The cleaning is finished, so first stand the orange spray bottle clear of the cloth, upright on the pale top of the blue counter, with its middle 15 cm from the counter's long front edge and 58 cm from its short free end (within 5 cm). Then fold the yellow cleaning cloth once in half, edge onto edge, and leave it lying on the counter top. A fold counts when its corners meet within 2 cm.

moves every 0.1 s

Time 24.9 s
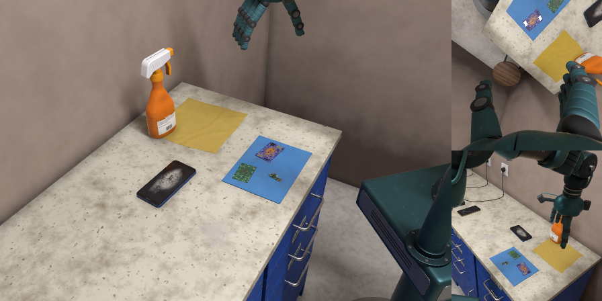C540 R528602479500600500403500474126t500424645i535574647m512574647r488574647l465574647

hold
R495500500500502500500t500503500i500496500m500496500r500496500l500496500
R487499499500505501500t500507500i500493500m500493500r500493500l500493500
R475499497500508501500t500510500i500490500m500490500r500490500l500490500
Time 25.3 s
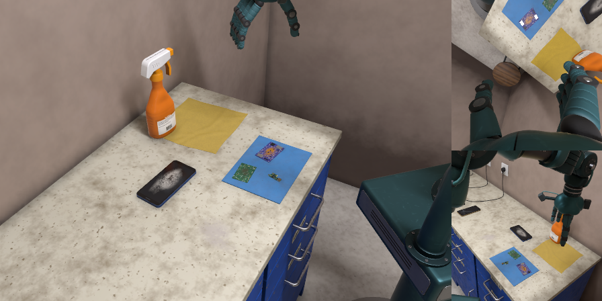C540 R524602479499600500402499479121t500429645i535568647m512568647r488568647l465568647

R465498496500511502500t500510499i500490499m500490499r500490499l500490499
R457499496500514502500t500509499i500490499m500490499r500490499l500490499
R453498496500517503500t500508500i500489500m500489500r500489500l500489500
R451499495500518503500t500507499i500489500m500489500r500489500l500489500
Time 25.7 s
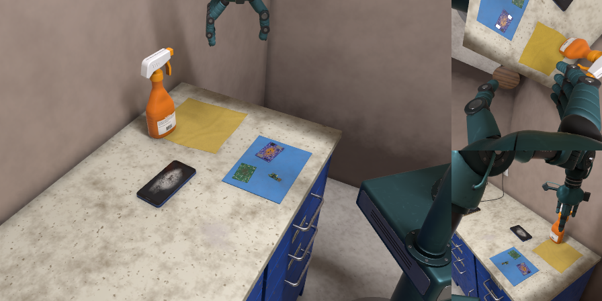C540 R505601477496600501400496501099t500438645i535556646m512556646r488556646l465556646

R450498495500517503500t500507499i500488500m500488500r500488500l500488500
R450500495500517503500t500507499i500488500m500488500r500488500l500488500
R448501495500517503500t500508500i500488500m500488500r500488500l500488500
R449503495500517503500t500509500i500495500m500495500r500495500l500495500
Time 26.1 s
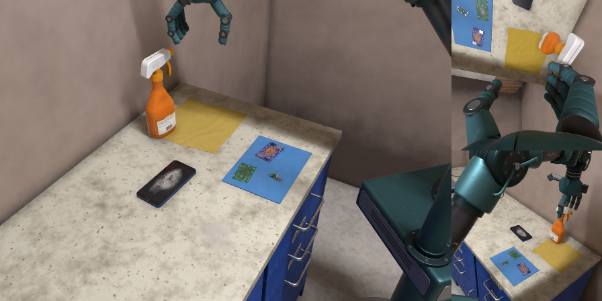C540 R483601475493600502404493526079t500445644i535542647m512542647r488542647l465542647

R448504495500517503500t500510500i500495500m500495500r500495500l500495500
R453504496500516503500t500511500i500497500m500497500r500497500l500497500
R457504496500515503500t500512500
R467503497500512503500t500508500i500496500m500496500r500496500l500496500
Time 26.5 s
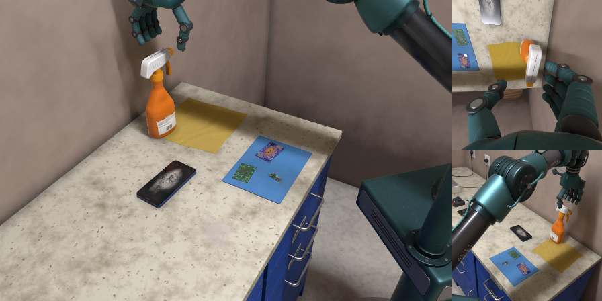C540 R464602473490599504413490548065t500455645i535539647m512539647r488539647l465539647

R476503498500508502500t500499500i500499500m500499500r500499500l500499500
R487501499500504501500t500500499
Rt500503500
Rt500511499i500497500m500497500r500497500l500497500
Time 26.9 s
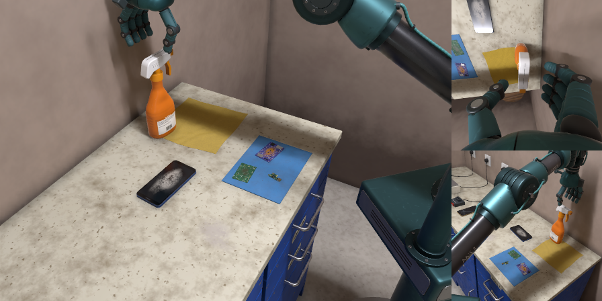C540 R459603472489599504416489553062t500457644i535537647m512537647r488537647l465537647

Rt500501500i500501500m500501500r500501500l500501500
Rt500501500i500499500m500499500r500499500l500499500
R500504500500501500500t500501500i500497500m500497500r500497500l500497500
R500511501500503500500t500505500i500495500m500495500r500495500l500495500
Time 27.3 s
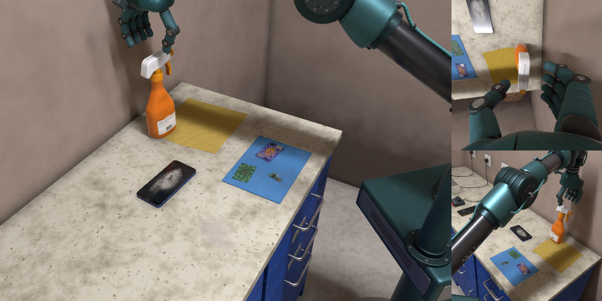C540 R459604473489599504416489553057t500460644i535536647m512536647r488536647l465536647

R500518501500504500500i500495500m500495500r500495500l500495500
R500522500499505500500t500505500i500495500m500495500r500495500l500495500
R500521500499505500500t500505500i500495500m500495500r500495500l500495500
R500517501500504501500t500505500i500495500m500495500r500495500l500495500
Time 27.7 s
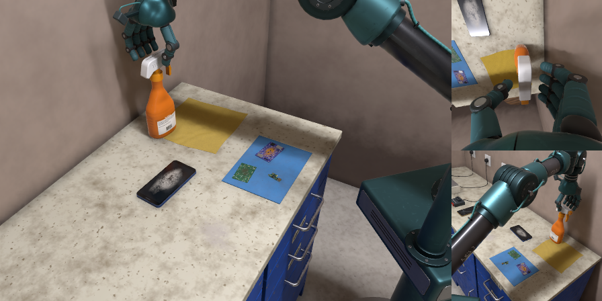C540 R459613473490599504420490559047t500465644i535530647m512530647r488530647l465530647

R500510500500503501500t500505500i500495500m500495500r500495500l500495500
R500504500500501500500t500505500i500495500m500495500r500495500l500495500
Rt500505500i500495500m500495500r500495500l500495500
Rt500505500i500495500m500495500r500495500l500495500
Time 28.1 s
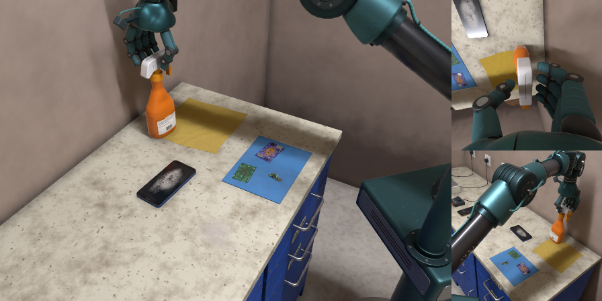C540 R459615473490599504421489560037t500469644i535524647m512524647r488524647l465524647

Rt500505500i500495500m500495500r500495500l500495500
Rt500505500i500495500m500495500r500495500l500495500
Rt500505500i500495500m500495500r500495500l500495500
Rt500505500i500495500m500495500r500495500l500495500
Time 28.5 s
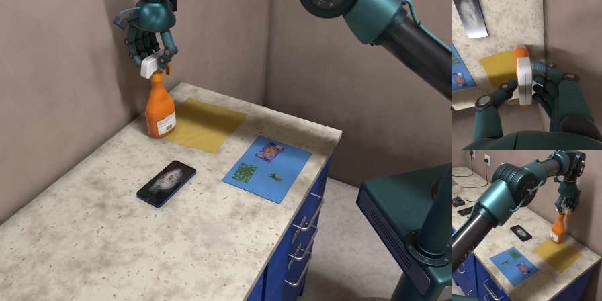C540 R459615473489599504421489560026t500474644i535519647m512519647r488519647l465519647

Rt500505500i500495500m500495500r500495500l500495500
Rt500505500i500495500m500495500r500495500l500495500
Rt500500499i500495500m500495500r500495500l500495500
Ri500500499m500499500r500499500l500498500
Rt500513495i500495498m500496498r500496498l500496498
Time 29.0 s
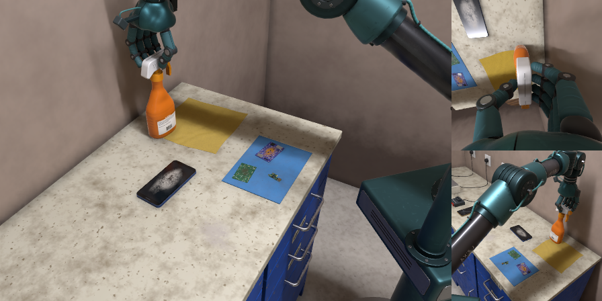C540 R459615473489599504421489560022t500475645i535515647m512514647r488514647l465514647

Rt500526490i500492497m500492497r500493497l500493497
Rt500533484i500488495m500489495r500489495l500490495
R500494499t500531485m500488495l500489495
R500485498t500530486r500488495l500488495
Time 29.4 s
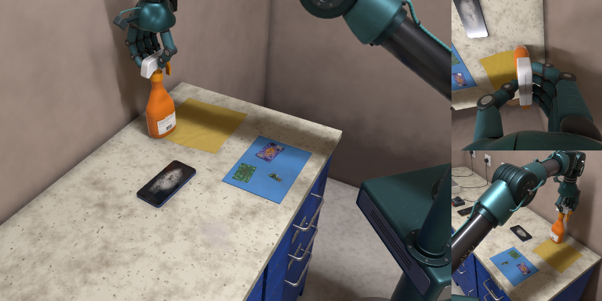C540 R459614473490599504421489560018t500478644i535515646m512514646r488514646l465514646

R501476492t500529486
R503470483
R505475471
R507485459
